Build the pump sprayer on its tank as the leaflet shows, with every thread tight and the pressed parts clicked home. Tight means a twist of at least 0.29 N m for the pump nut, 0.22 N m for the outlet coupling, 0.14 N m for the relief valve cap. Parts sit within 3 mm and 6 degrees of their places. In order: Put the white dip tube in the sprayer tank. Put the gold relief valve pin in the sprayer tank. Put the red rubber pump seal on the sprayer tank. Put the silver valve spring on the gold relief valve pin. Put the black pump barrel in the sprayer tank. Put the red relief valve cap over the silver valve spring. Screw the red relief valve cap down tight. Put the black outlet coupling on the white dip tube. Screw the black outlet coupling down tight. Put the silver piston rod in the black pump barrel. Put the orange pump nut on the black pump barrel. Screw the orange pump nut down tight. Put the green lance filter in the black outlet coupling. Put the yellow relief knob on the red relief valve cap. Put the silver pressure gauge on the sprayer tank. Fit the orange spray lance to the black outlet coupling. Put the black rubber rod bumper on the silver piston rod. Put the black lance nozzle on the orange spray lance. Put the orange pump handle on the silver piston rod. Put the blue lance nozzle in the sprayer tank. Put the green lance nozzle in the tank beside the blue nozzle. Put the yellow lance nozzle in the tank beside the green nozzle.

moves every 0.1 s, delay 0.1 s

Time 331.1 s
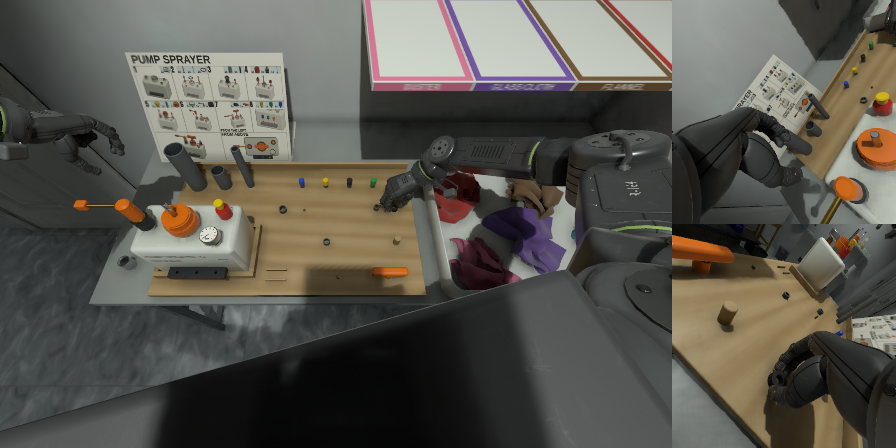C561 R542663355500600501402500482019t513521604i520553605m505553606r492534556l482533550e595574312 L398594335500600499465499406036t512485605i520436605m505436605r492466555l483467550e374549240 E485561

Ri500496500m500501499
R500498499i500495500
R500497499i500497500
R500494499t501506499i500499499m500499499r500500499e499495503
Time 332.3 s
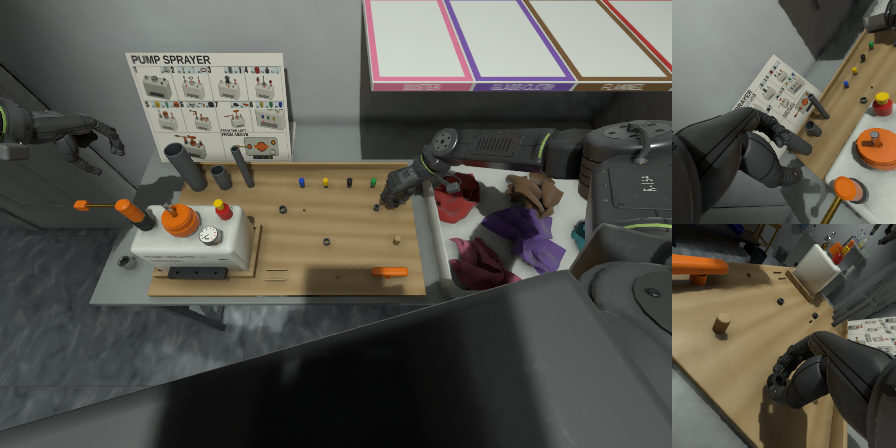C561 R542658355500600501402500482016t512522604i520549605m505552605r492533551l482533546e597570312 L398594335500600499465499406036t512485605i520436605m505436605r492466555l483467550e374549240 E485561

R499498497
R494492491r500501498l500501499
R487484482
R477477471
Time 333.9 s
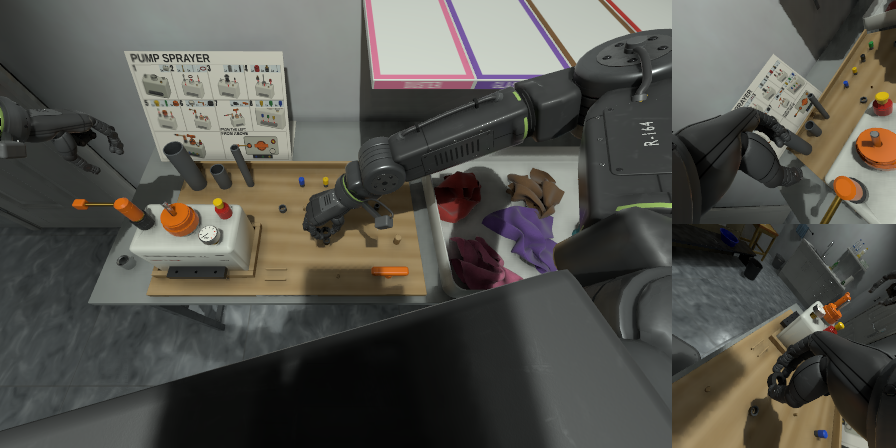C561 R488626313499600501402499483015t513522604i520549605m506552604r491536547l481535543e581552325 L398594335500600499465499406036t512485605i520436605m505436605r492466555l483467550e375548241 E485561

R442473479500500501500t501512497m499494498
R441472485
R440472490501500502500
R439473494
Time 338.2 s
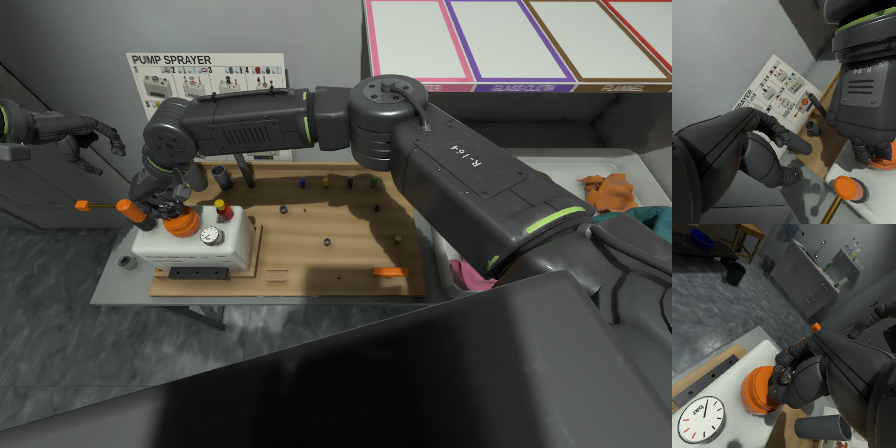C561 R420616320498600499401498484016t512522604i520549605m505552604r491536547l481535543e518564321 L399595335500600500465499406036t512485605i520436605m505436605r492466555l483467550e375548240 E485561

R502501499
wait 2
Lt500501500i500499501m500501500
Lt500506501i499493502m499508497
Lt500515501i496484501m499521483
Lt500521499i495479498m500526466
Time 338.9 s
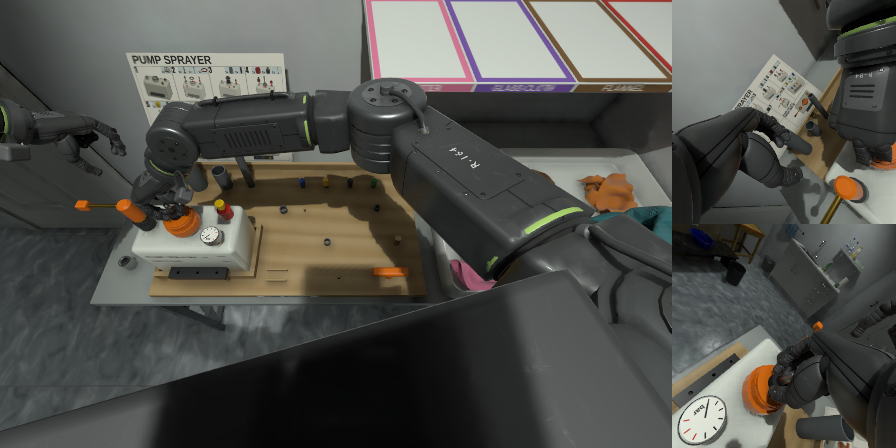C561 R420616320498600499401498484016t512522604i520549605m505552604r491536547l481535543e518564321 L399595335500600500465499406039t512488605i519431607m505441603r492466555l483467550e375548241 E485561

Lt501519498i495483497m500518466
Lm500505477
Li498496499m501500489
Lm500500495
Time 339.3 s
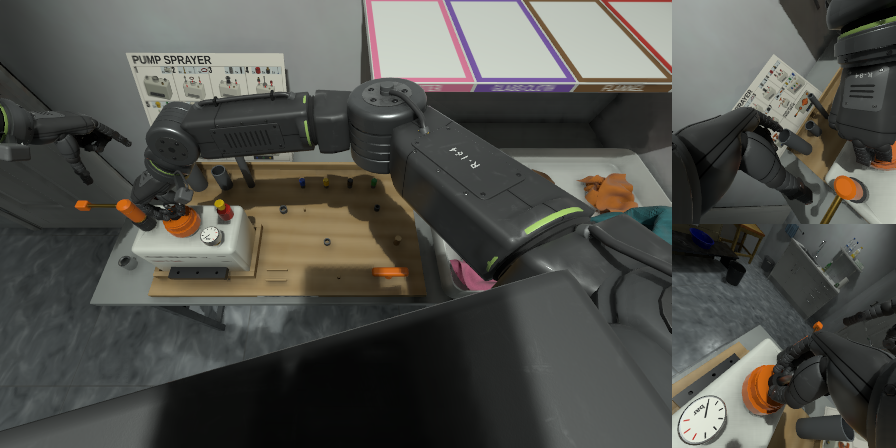C561 R421616320498600499401498484016t512522604i520549605m505552604r491536547l481535543e518564321 L399595335500600500465499406059t513509604i514411604m505463566r492466555l483467550e375548241 E485561

hold
Rt500504499i500498499m500498499 Lt500491501i500505501
Rt500499500i500499500m500499500 Lt500485501i500510501m500500499
Ri500501500m500501500 Lt500486501i500512501
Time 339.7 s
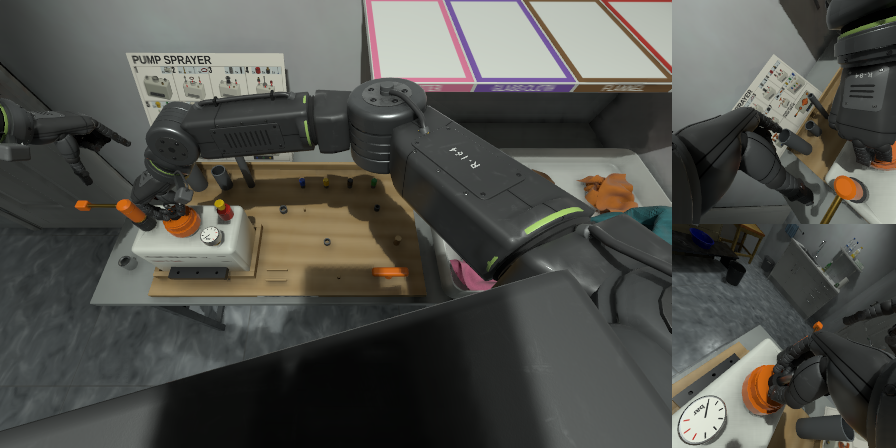C561 R421616320498600499401498484017t512521604i520549605m505553604r491536547l481535543e518564321 L399595335500600500465499406049t513502605i513417606m505463563r492466555l483467550e375548241 E485561

Rt500499500i500502500m500502500 Lt500489500i500509500
Rt500498500i500503500m500503500 Lt499489500i499509500
Rt500497500i500503500m500503500 Lt500487500i500510500
Rt501493500i500512500m500507500r500499503l500499503 Lt500489500i500509500
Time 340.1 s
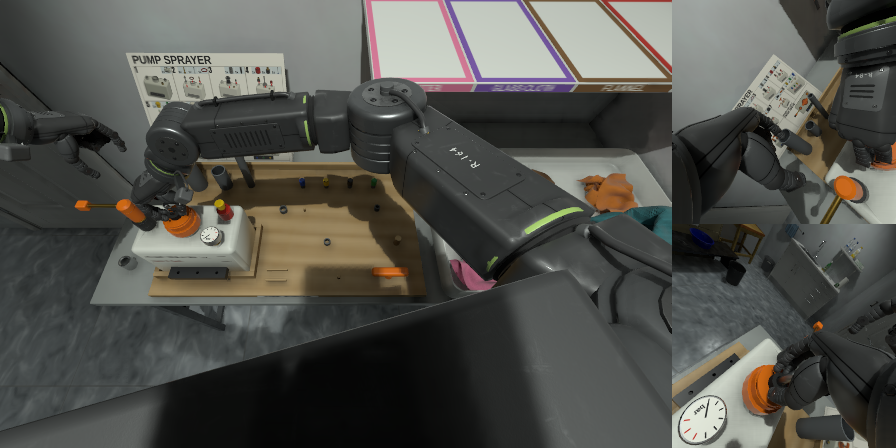C561 R421616320498600499401498484022t512519604i520552605m505555605r491536547l481535543e518564321 L399595335500600500465499406028t512488605i513430606m505463562r492466555l483467550e375548241 E485561

Rt501496500m500507500 Lt500498500i500509500
Rr500499506l501498505 Lt500499500
Rr500499504l501500503 Lt500498499i500505499
Rt500501500m500501501r500500503l500500503 Lt501486497i501513497m500500499r500500499l500500499
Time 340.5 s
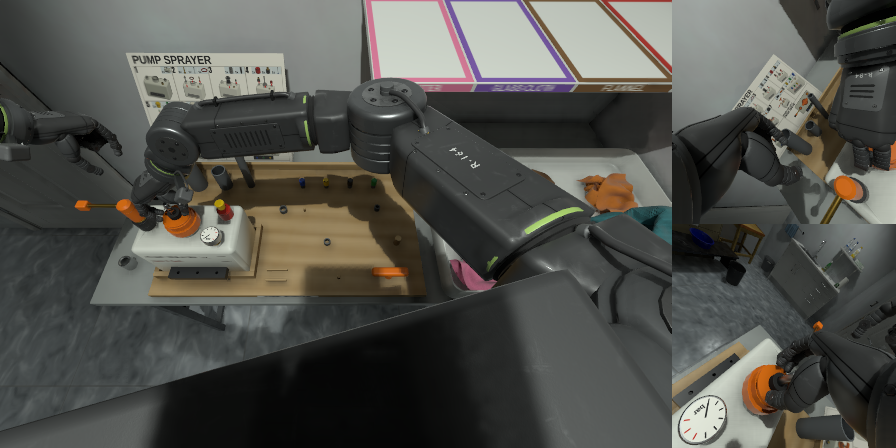C561 R421616320498600499401498484034t513515604i520563605m505562605r492534552l482533547e518564321 L399595335500600500465499406019t513483605i513439606m505463562r492466555l483467550e375548241 E485561

Rr500500502l500500501 Lt500499499i500504499m501500500r500501501l500500501
R502493499l500500501 Lt501492498i501510498m500500499r500500499l500500499
R502483499l500500501 Lt499505501i499495501m500500501r500500501l500500501
R508470499r500500501 Li499495501
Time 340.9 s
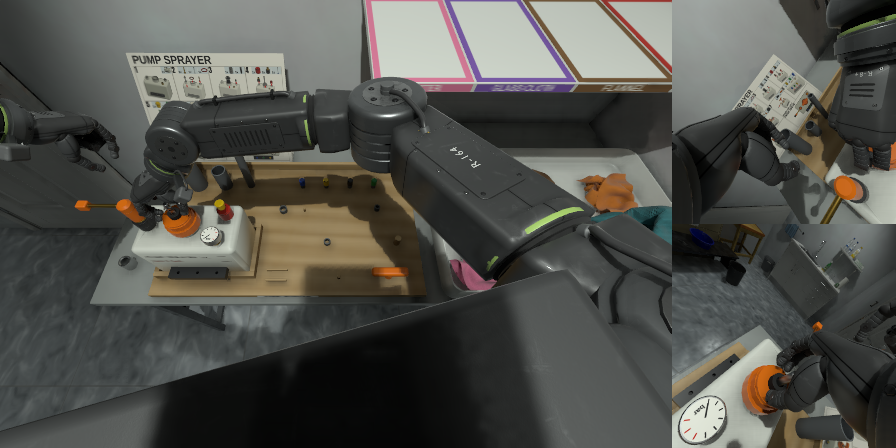C561 R421614320498600499401498484034t513516604i520563605m505563606r492534554l482533549e518563322 L399595335500600500465499406008t513476603i514447604m505463561r492466555l482467549e375548241 E485561

R518459498
R534455498l501500501e530474516
R548457497r500499501e544473518
R559464497500500499500e554475517 L510503502501501501500
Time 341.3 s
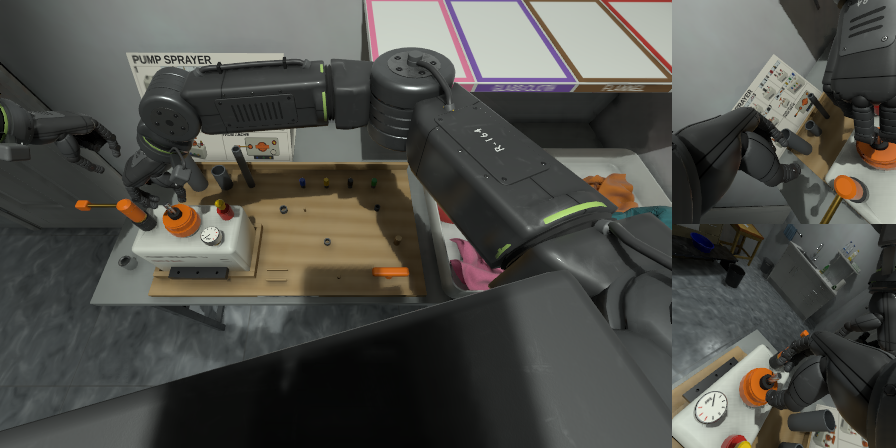C561 R432598320498600500401498484034t513516604i520563605m505563606r492534555l482533550e528554327 L399595335500600500465500406016t512481604i513441605m505463562r492466556l482467550e375548241 E485561

R565469496l500499500 L524510507502503502500
R568474496 L541519513504505503500
R569477496 L554525518506508505500
R570479497499499498500 L563529520507510506500
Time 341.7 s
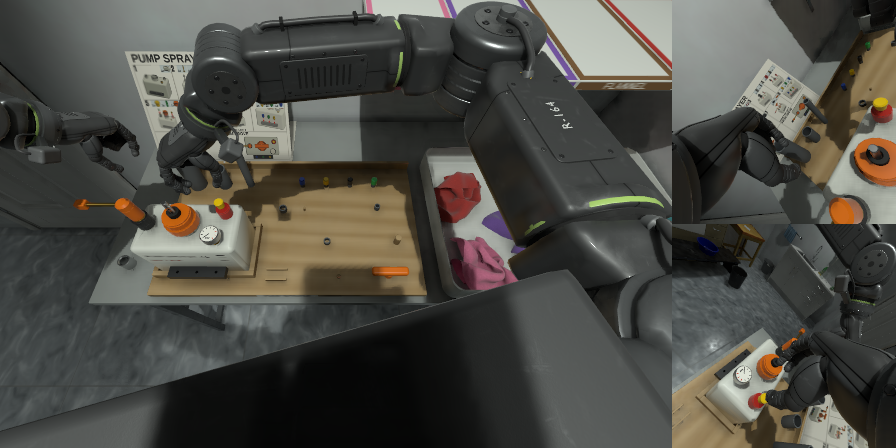C561 R452589319498600501401498484034t513516604i520563605m505563606r492533556l482533550e550548331 L410600339496600503460502408016t512481604i513441605m505463562r492466556l482467550e376549247 E485561

R570481498e564491494 L567530520508512507500
R569481498e564491489 L568530519509513507500
R568481497 L568530518510514507500
R561482496 L567530518511514507500
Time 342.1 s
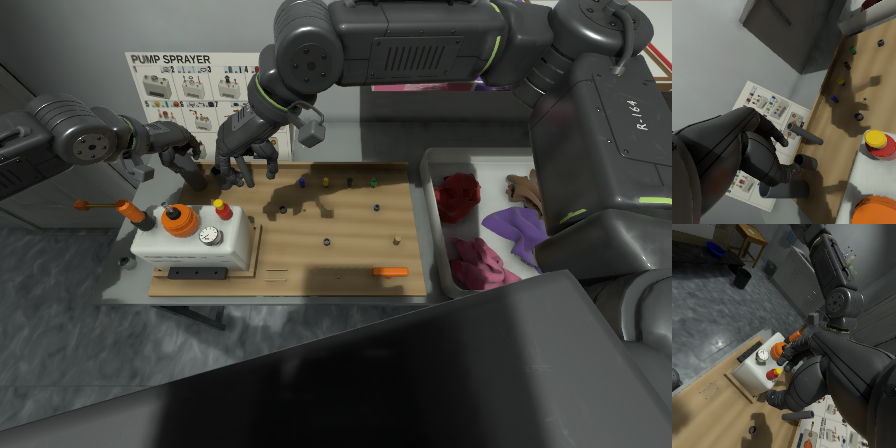C561 R476583318499600500401499484034t513516604i520563605m505563606r492533556l482533550e573545327 L432611347489598514446506416016t512481604i513441605m505463562r492466556l482467550e382554261 E485561

R550483497 L566530519511514508500
R534488498 L566530520511515508500e535524543
R518493499 L566530520511515508500e540525542
L566530520512516509500e544527539
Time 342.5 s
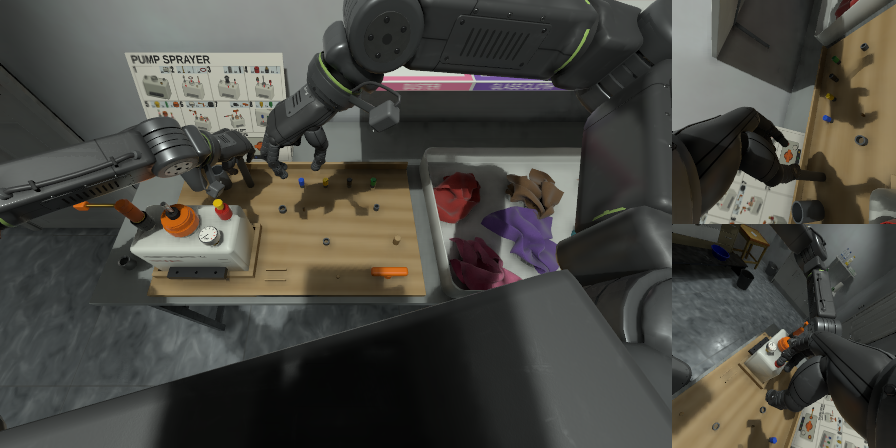C561 R489579318499600500401499484034t513516604i520563605m505563606r492533556l482533550e585545322 L454621355483594528432509428016t512481604i513441605m505463562r492466556l482467550e393562276 E485561

L566530519512516509500e547528535
L566531518513517509500
L566531518513517509500
L565531517513518510500
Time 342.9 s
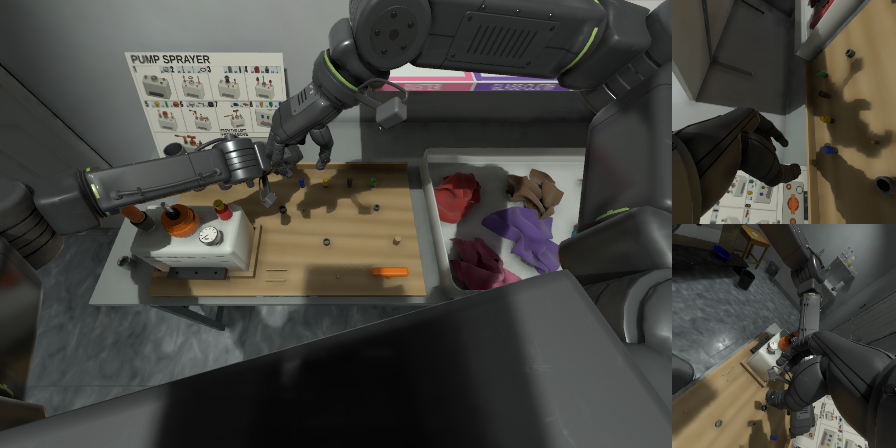C561 R489579318500600500401500483034t513516604i520563605m505563606r492533556l482533550e586545322 L477632363480587545418510444016t512481604i513441605m505463562r492466556l482467550e410572287 E485561

L565532517513519511500
L563534517514519511500
L561536517515520511500
L553536514514519510500
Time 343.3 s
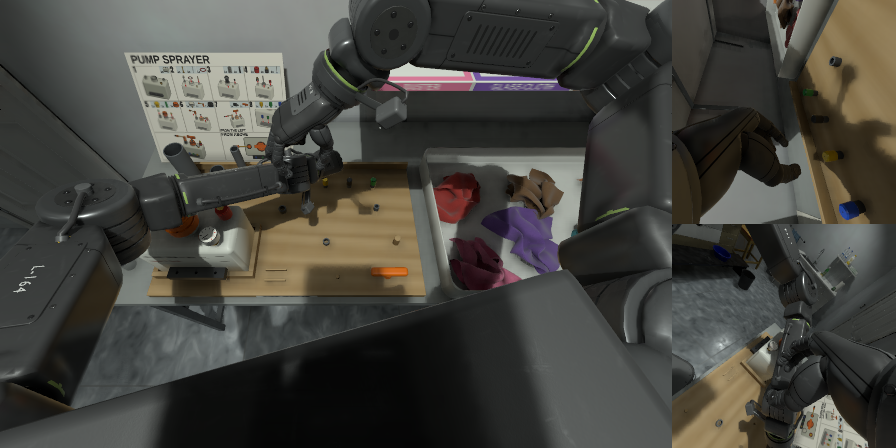C561 R489579318500600500401500483034t513516604i520563605m505563606r492533556l482533550e585545322 L499644370482577562406505466016t512481604i513441605m505463562r492466556l482467550e431581293 E485561

L539533509512516509500
L523525504509512507500e537523492
L510514501e520516493
Le508508496
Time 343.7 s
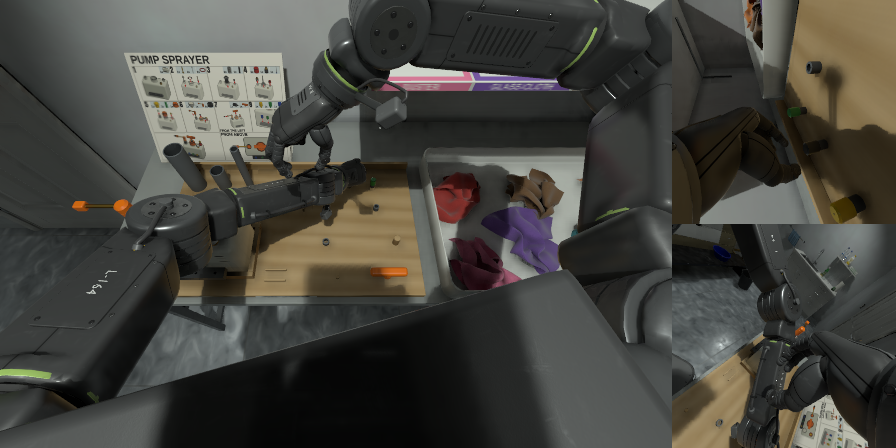C561 R489579318500600500401499483034t513516604i520563605m505563606r492533556l482533550e585545322 L511653373486567573402499482016t512481604i513441605m505463562r492466556l482467550e445588292 E485561

hold
hold
hold
hold
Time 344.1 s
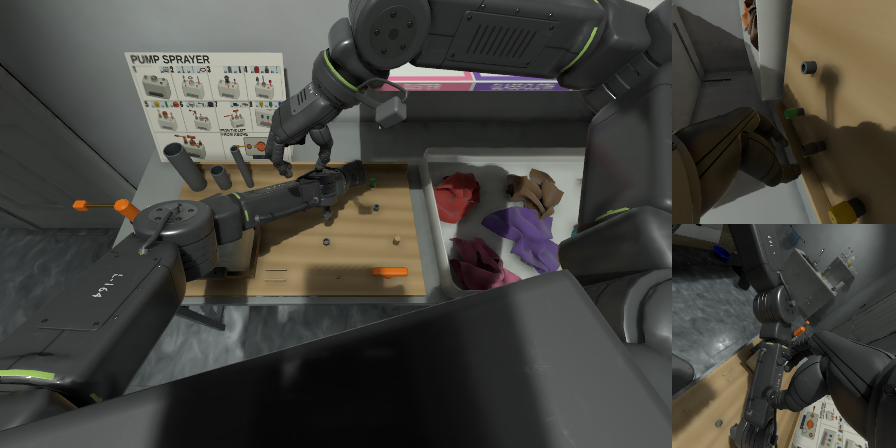C561 R489578318500600500401499483034t513516604i520563605m505563606r492533556l482533550e585545322 L511653373486567573402499482016t512481604i513441605m505463562r492466556l482467550e446589292 E485561

R499500498
R497500498 L498499498
hold
hold
R499499498 L499499498
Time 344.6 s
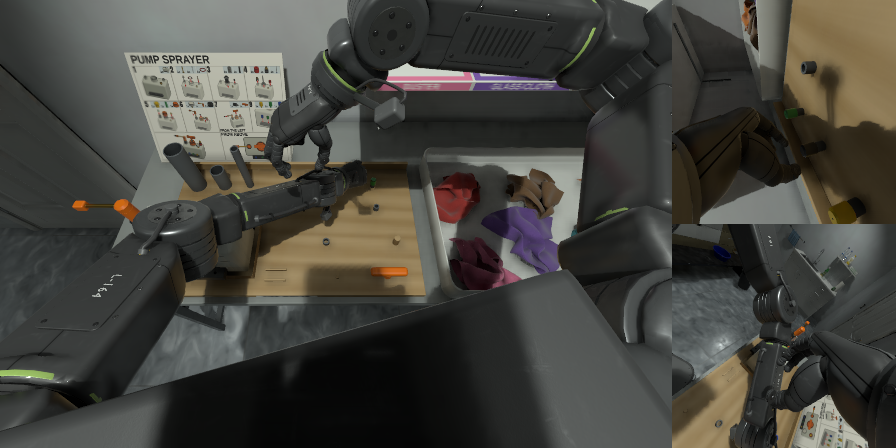C561 R489579318500600500401499483034t513516604i520563605m505563606r492533556l482533550e585545322 L510653373486567573402499482016t512481604i513441605m505463562r492466556l482467550e446589292 E485561

hold
hold
L499506499501500500500
L498513500
L499518499
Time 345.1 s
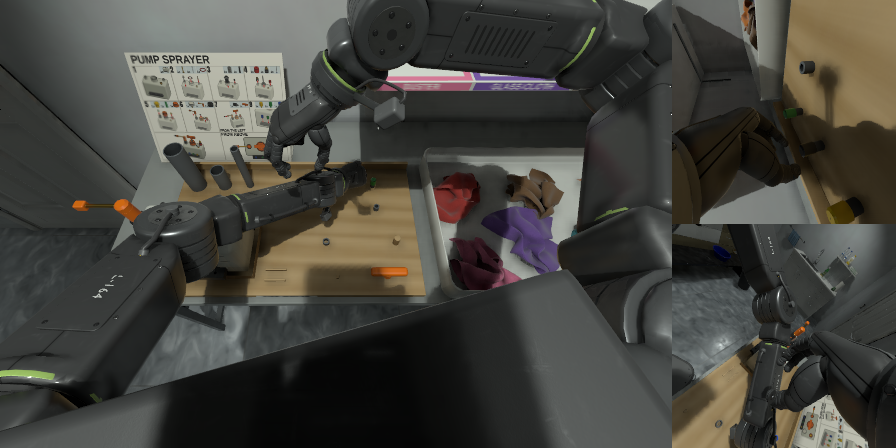C561 R489578318500600500401499483034t513516604i520563605m505563606r492533556l482533550e585545322 L510655373486567573402499482016t512481604i513441605m505463562r492466556l482467550e447590291 E485561

L499516499
L499511498
hold
hold
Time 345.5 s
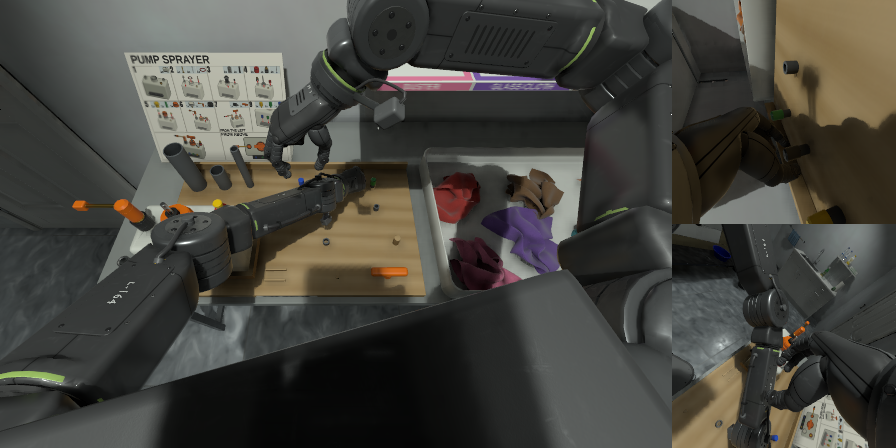C561 R489578318500600500401499483034t513516604i520563605m505563606r492533556l482533550e585545322 L510660374486566573402499482016t512481604i513441605m505463562r492466556l482467550e450593289 E485561

hold
Lt500498500i500503500
Lt500495500i500505500
hold
Lt500496500i500505500
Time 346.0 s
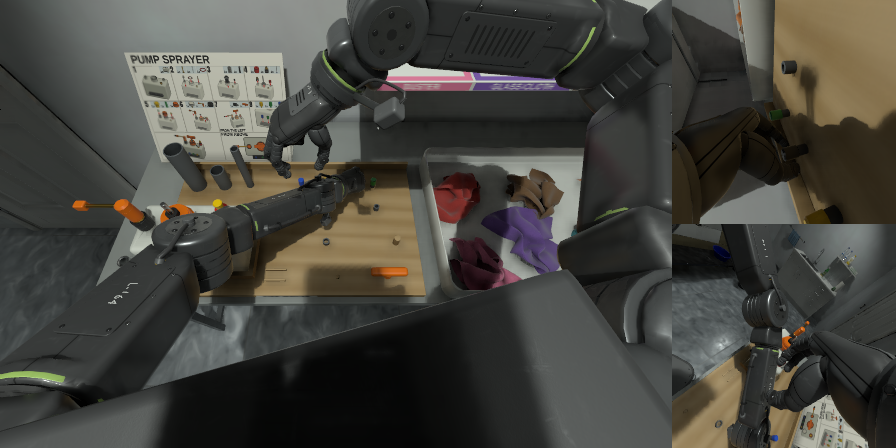C561 R489578318499600500401499483034t513516604i520563605m505563606r492533556l482533550e585545322 L510660374486567573402499482010t512477604i513445605m505463562r492466556l482467550e450593289 E485561

Lt500497500i500505500
Lt500497500i500505500
Lt500497500i501506500
Lt500499500i500503499
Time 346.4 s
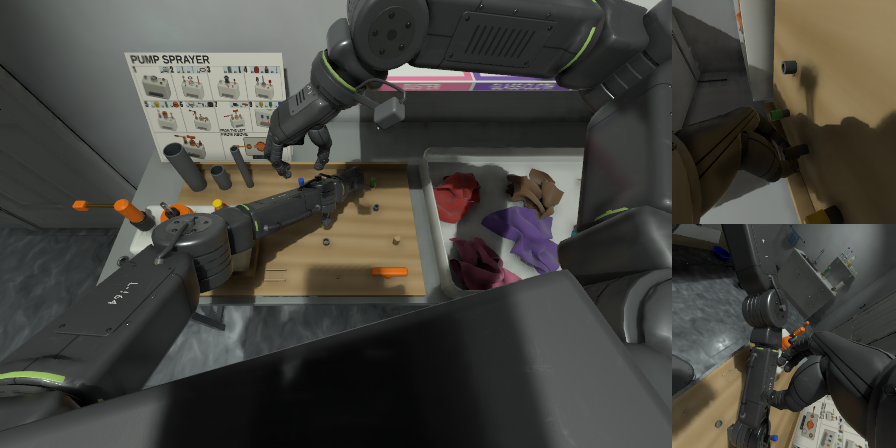C561 R489578318499600500401499483034t513516604i520563605m505563606r492533556l482533550e585545322 L510660374486567573402499482007t512475604i513448606m505463562r492466556l482467550e450593289 E485561

Lt500495499i501507498m500500499r500500499l500500499
Lt501490497i502511496m500500497r500500497l500500498
Lt501488496i502512495
L499495498t501488496i502513495m500500497l501500498
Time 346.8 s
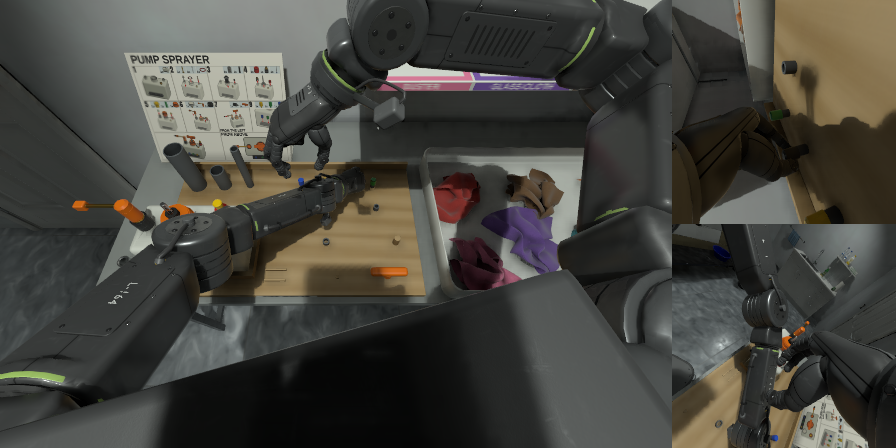C561 R489579318499600500401499483034t513516604i520563605m505563606r492533556l482533550e585545322 L510660374486567573402499482005t513474604i513449605m505463560r492466553l482467548e450593289 E485561

L499490498m500500497r499500498l501500498e494499500
L500485498i502513496r499500498
L500484498m500500497r500500498l500500498
L500487498
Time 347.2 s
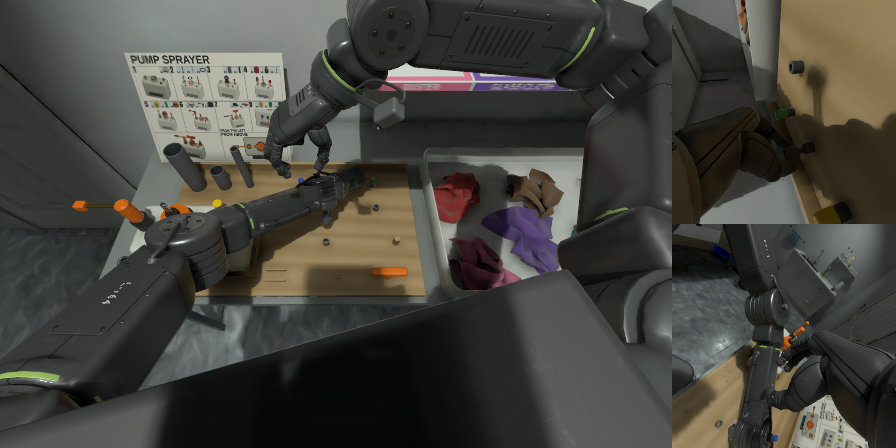C561 R489579318499600500401499483034t513516604i520563605m505563606r492533556l482533550e585545322 L510656373486567573402499482005t513474604i513450605m505463557r492466551l483467546e447592290 E485561

Lm500500498r500500498l500500498
Lm500500498r500500498
hold
Lm500500498r500499498l500499499
L499497499500500499500
L497487498499499498500t501490498i502510497m500499498l500499499
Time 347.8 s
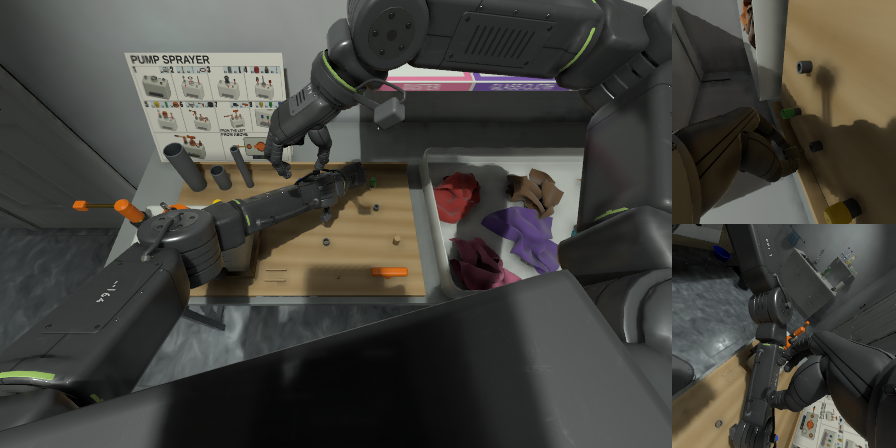C561 R489579318499600500401499483034t513516604i520563605m505563606r492533556l482533550e585545322 L510654373486567573402499482005t513474604i513450605m505463554r492466548l482467544e446592290 E485561

L493473498498498496500t501491498r500499499l500499499e480494502
L484459499496496493500t501492498i501509497
L473451500495495491500i501508497
L460449500494494488500m500500501
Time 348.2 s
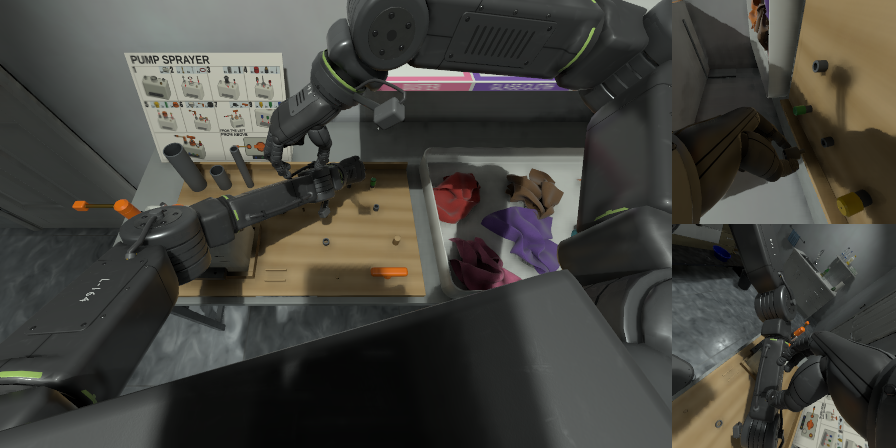C561 R489579318499600500401499483034t513516604i520563605m505563606r492533556l482533550e585545322 L507645373488570571402504479006t513475604i513450606m505462552r492465547l482465543e436588291 E485561

L451453500493493487500t501492498i501507498
L443459499492492486500m500501501r499500501
L440464497491492486500l500500501
L437468495491492486500
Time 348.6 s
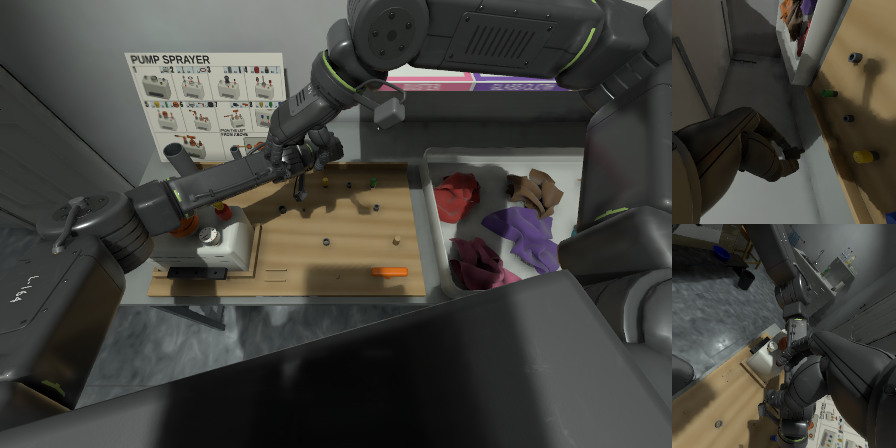C561 R489579318499600500401499483034t513516604i520563605m505563606r492533556l482533550e585545322 L491629373493577564406517469006t513474604i513449606m505462553r492465548l482465543e417579289 E485561

L436472493491492486500m500500501
L435476491492492486500t501493498
L437481490492493486500
L446485490493494488500
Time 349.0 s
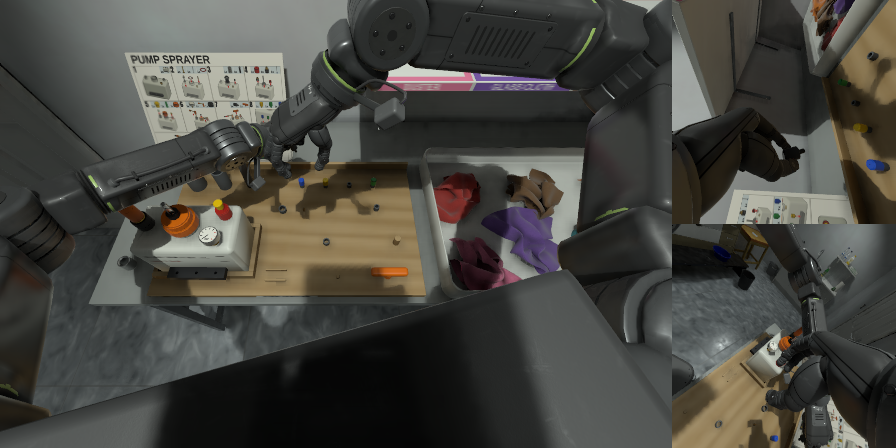C561 R489579318499600500401499483034t513516604i520563605m505563606r492533556l482533550e585545322 L469620371501583556413529459006t513474604i513449606m506463554r491465548l482465544e400568282 E485561

L453488492494494490500
L460491493494494491500e482482486
L457491491494494491500
L450490485493494489500
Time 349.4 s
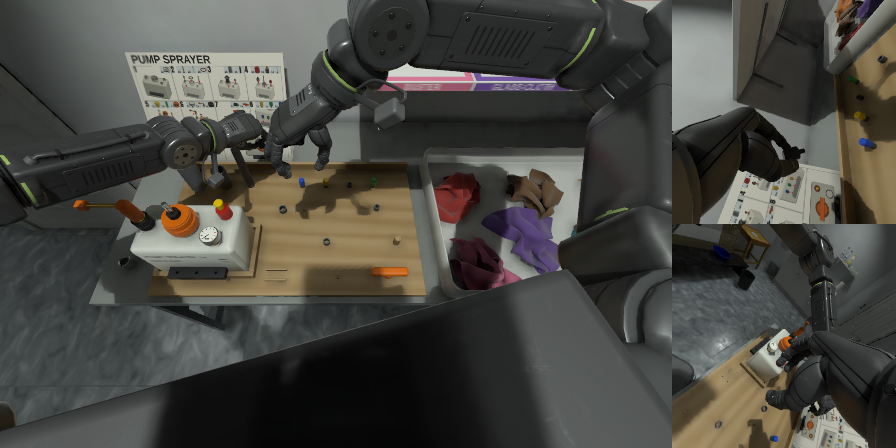C561 R489579318500600500401499483034t513516604i520563605m505563606r492533556l482533550e585545322 L453616368508586550421536450006t513474604i513449606m506463554r491465548l482465544e392559276 E485561

L441490482493493487500
L436491482492493486500
L435493482492492486500e483517464
L436493481492492486500e486511469
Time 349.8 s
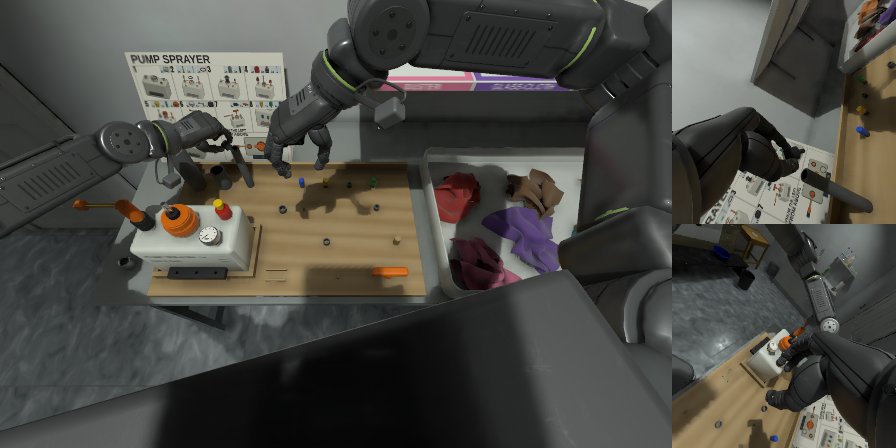C561 R489578318500600500401500483034t513516604i520563605m505563606r492533556l482533550e586545322 L430613362519589542433543439006t513474604i513449606m506463554r491465548l482465544e384569261 E485561

L438494479492492486500e487504471
L438494477492492486500
L437495475492492486500
L438495474491492486500
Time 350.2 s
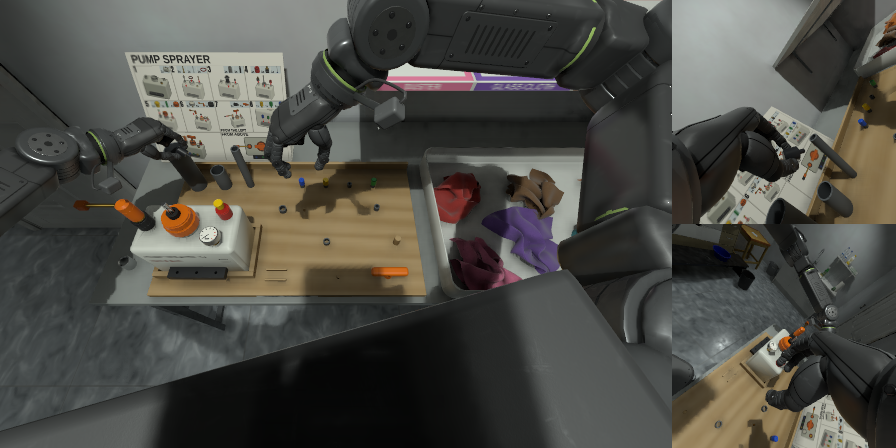C561 R489578318500600500401499483034t513516604i520563605m505563606r492533556l482533550e585545322 L411611355529589536445546430006t513474604i513449606m506463554r491465548l482465544e380570250 E485561

L439497473491492486500
L440499471491492485500
L441501469491492485500e499508486
L442501467491491485500e500510489
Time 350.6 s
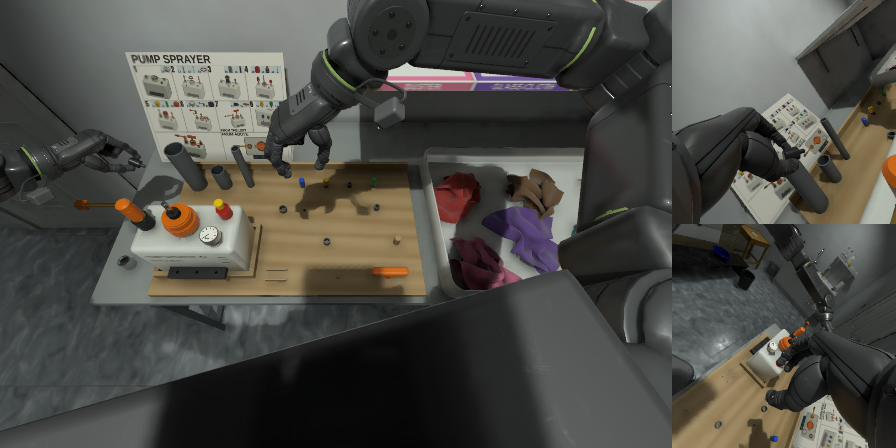C561 R489578318500600500401500483034t513516604i520563605m505563606r492533556l482533550e586545322 L390610345542586531461547421006t513474604i513449606m506463554r491465548l482465544e378571243 E485561

L444502464490491484500e501510491
L446502461489490483500e501508493
L457502459488489481500e499506489
L472502458488489480500e497502480
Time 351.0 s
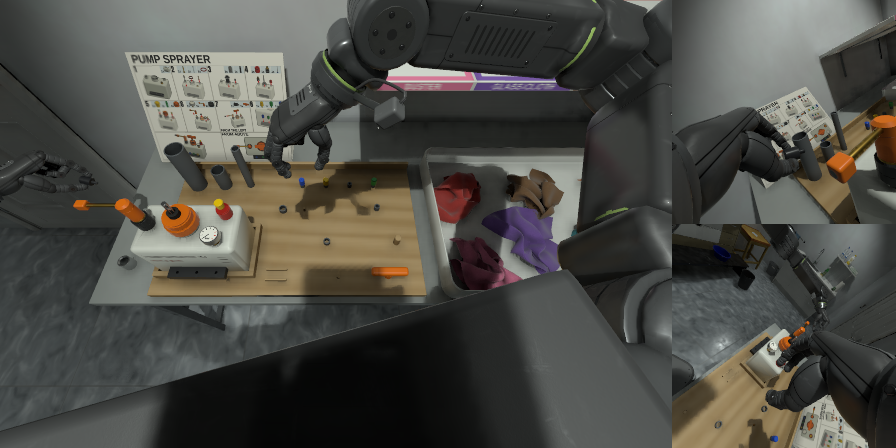C561 R489578318500600500401500483034t513516604i520563605m505563606r492533556l482533550e586544322 L370611333555579526480543412006t513474604i513449606m506463554r491465548l482465544e378573239 E485561

L492502465489490483500e496502473
L510500477492493489500e497502472
L518499489496497494500
hold
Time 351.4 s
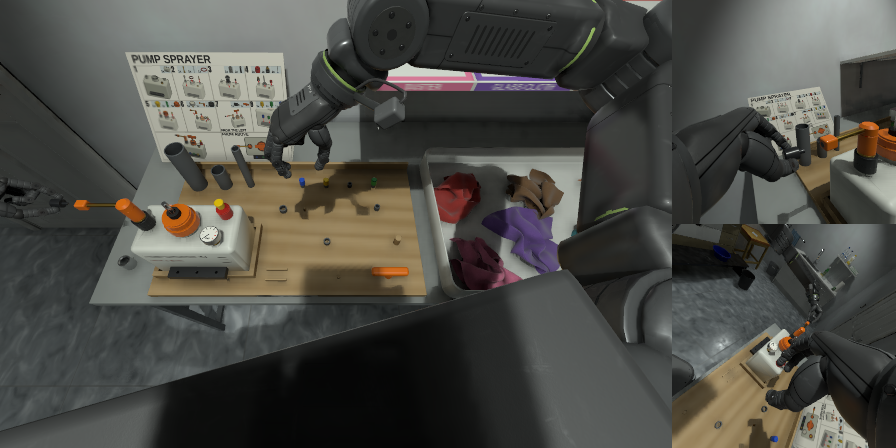C561 R489579318500600500401500483034t513516604i520563605m505563606r492533556l482533550e586545323 L368612322566571524497535406006t513474604i513449606m506463554r491465548l482465544e377574230 E485561

L507499499
hold
hold
hold
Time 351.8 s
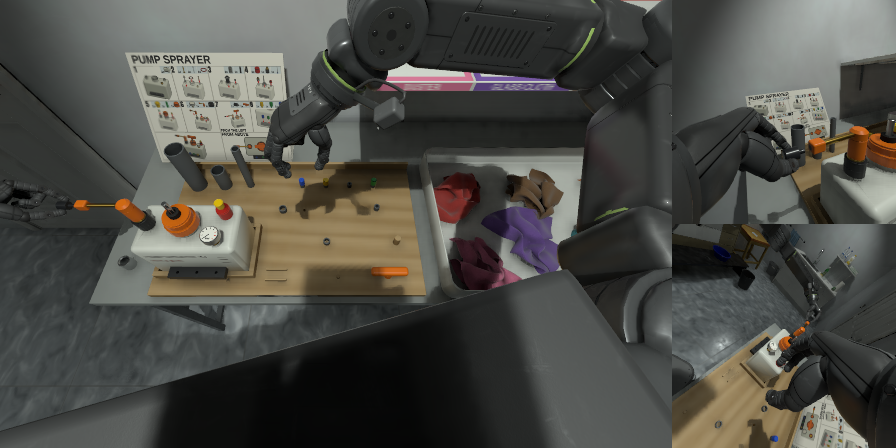C561 R489579318500600500401500483034t513516604i520563605m505563606r492533556l482533550e586545322 L370611321567570524498534406006t513474604i513449606m506463554r491465548l482465544e377574229 E485561

hold
hold
L504499500
L504499500
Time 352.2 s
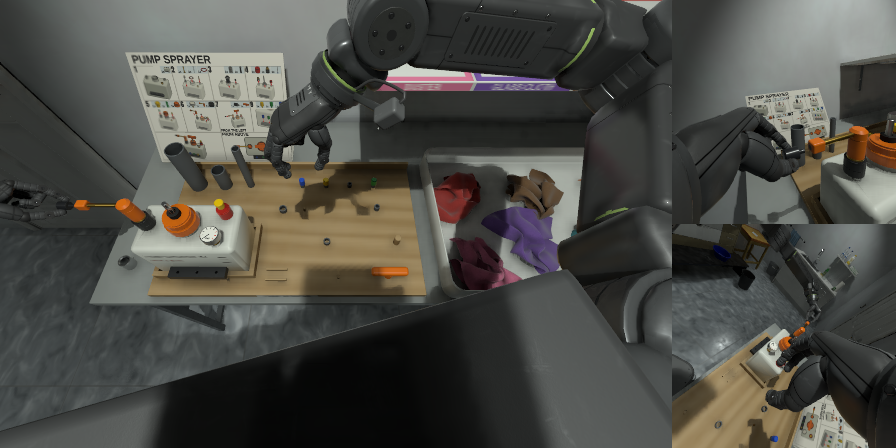C561 R489579318500600500401500483034t513516604i520563605m505563606r492533556l482533550e586545323 L370611321567570524498534406006t513474604i513449606m506463554r491465548l482465544e377574229 E485561

hold
hold
R484506499500501500500t500499500i500501500m500501500
R465512500500502500500t500493500i500506500m500507500
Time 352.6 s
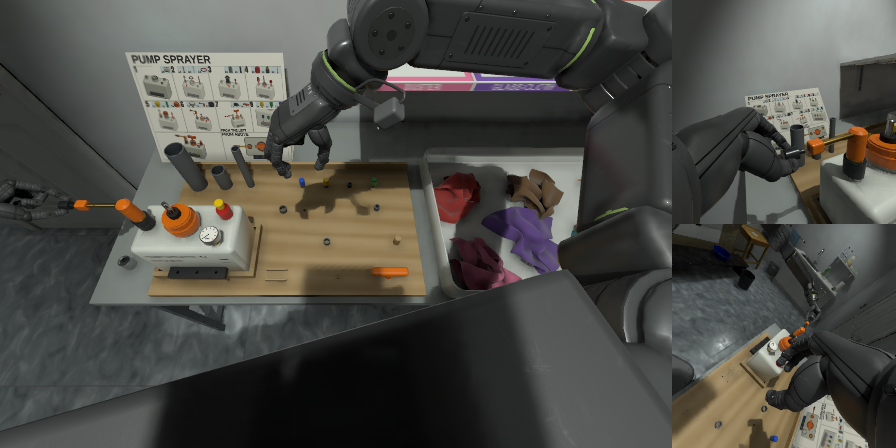C561 R489579318500600500401500484034t513516604i520563605m505563606r492533556l482533550e584545323 L370611322567570524498534406006t513474604i513449606m506463554r491465548l482465544e377574228 E485561

R445517502500503500500t500488500i500512500m500512500e446501520 L501499499
R434519504501504500500t500483500i500516500m500516500e437502519
R428520504501504500500e428503515
R426520503501505501500e427505509
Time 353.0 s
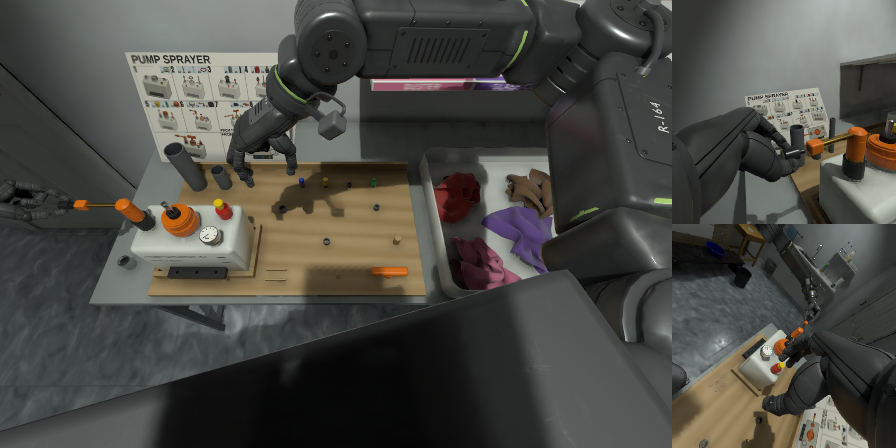C561 R467586319501600499401501488065t513501605i520578606m505578606r492533556l482533550e563546329 L370612322567570524498534406006t513474604i513449606m506463554r491465548l482465544e377574228 E485561

R426520501501505501500
R426520500501506502500
R426521500501506502500
R427526500501506502500
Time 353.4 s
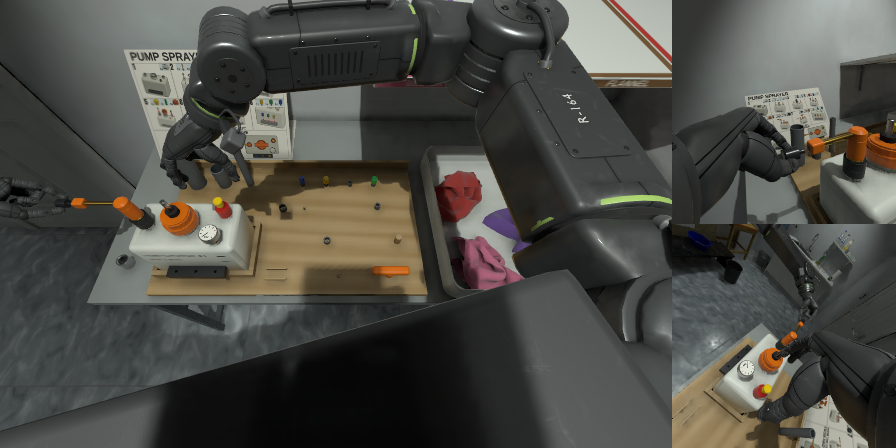C561 R444590320501600499400501493070t513498604i520580605m505580606r492533556l482533550e538547329 L371610321567570524498534406006t513474604i513449606m506463554r491465548l482465544e377573228 E485561

R437537501502506501500e436519481
R451546501502505501500e449529480
R471548501501504501500e469536483
R488544500
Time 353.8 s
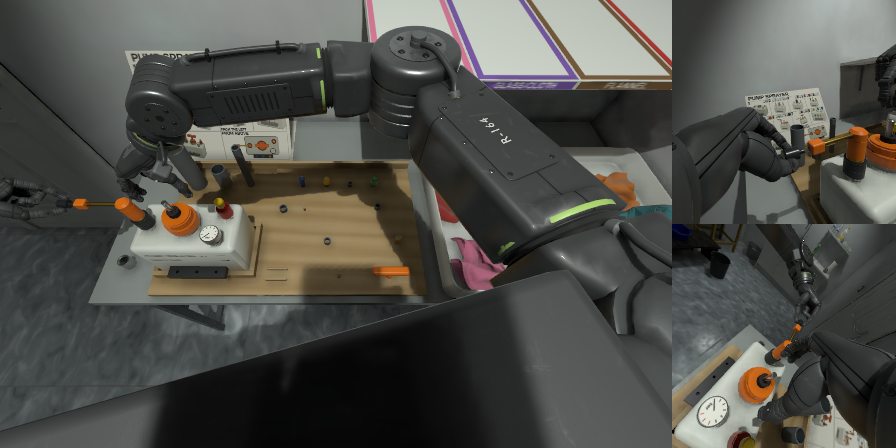C561 R423605320501600499400501499070t513498604i520580605m505580606r492533556l482533550e519557323 L371611322567570524498534406006t513474604i513449606m506463554r491465548l482465544e378573228 E485561

R498529500
hold
hold
R501500499501500501500
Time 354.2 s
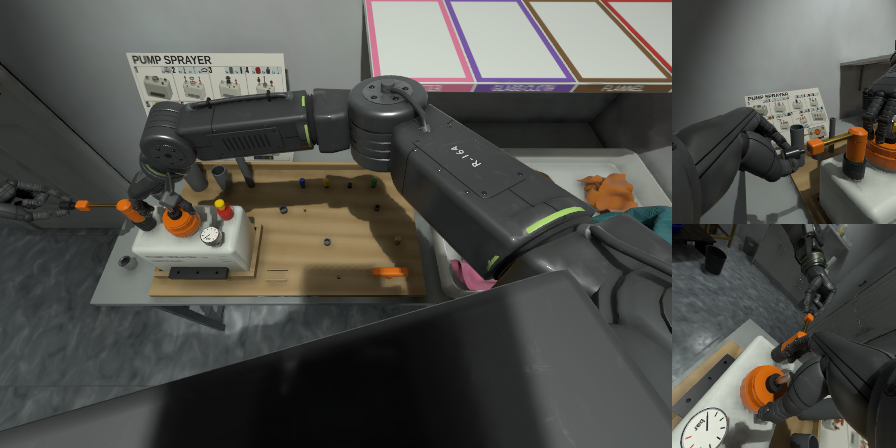C561 R420615321500600499400500500070t513498604i520580605m505580606r492533556l482533550e518563321 L371612321567570524498534406006t513474604i513449606m506463554r491465548l482465544e377574228 E485561

hold
R502499499
hold
R502500499
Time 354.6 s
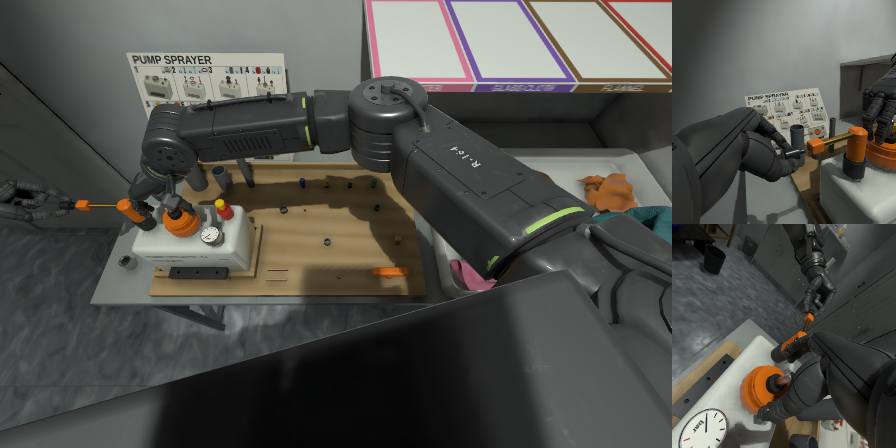C561 R420615321500600500400500500070t513498604i520580605m505580606r492533556l482533550e518564322 L371612322567570524498534406006t513474604i513449606m506463554r491465548l482465544e377574228 E485561

R503505500
R503511500
R503515501
R503516500
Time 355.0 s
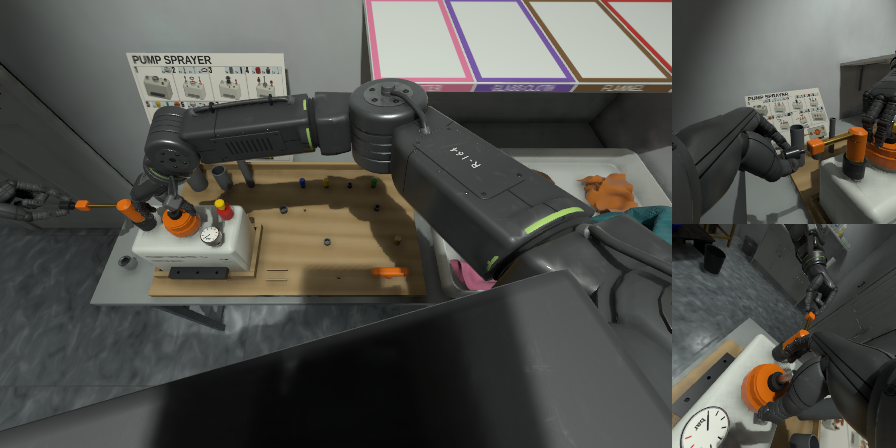C561 R421618321500600500400500500070t513498604i520580605m505580606r492533556l482533550e519565321 L371612322567570524498534406006t513474604i513449606m506463554r491465548l482465544e377574228 E485561

R503511500
R503505499501500499500
R502501499
hold
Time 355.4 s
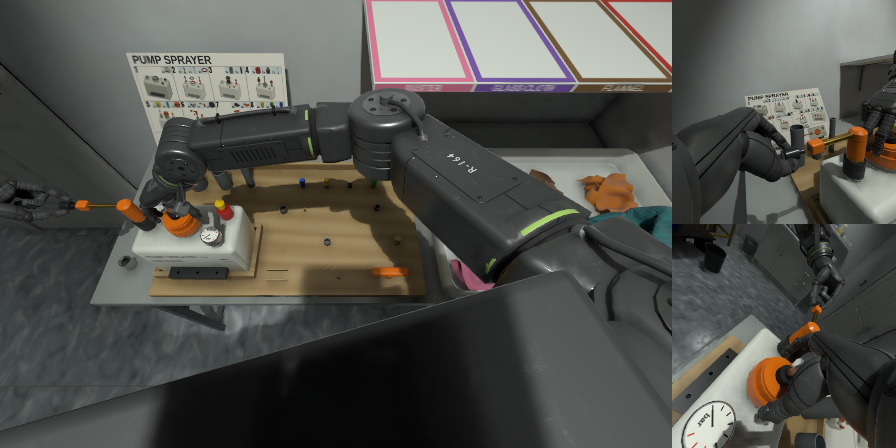C561 R421621321500600501400500500070t513498604i520580605m505580606r492533556l482533550e518567321 L371612322567570524498534406006t513474604i513449606m506463554r491465548l482465544e377574228 E485561

hold
hold
hold
R503499499
R503499500
